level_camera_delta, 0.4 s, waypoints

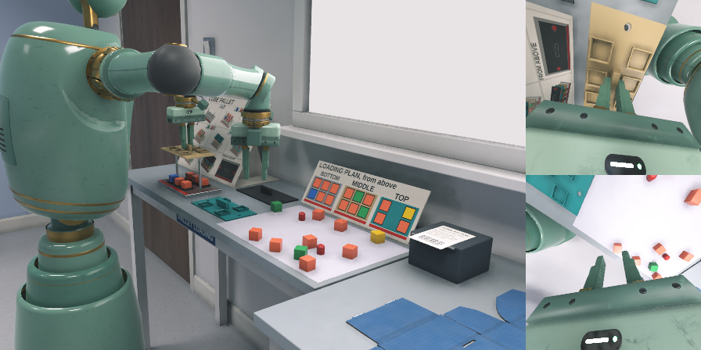R -16 289 1128, -1 100 1, 100 1 -10, 31. L -239 295 1527, 0 100 0, -83 0 -56, 11. Base. Camera 441, 0 25 97, 100 0 0

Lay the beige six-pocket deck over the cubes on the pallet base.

R500500500 L500514500500500500489 B500500500
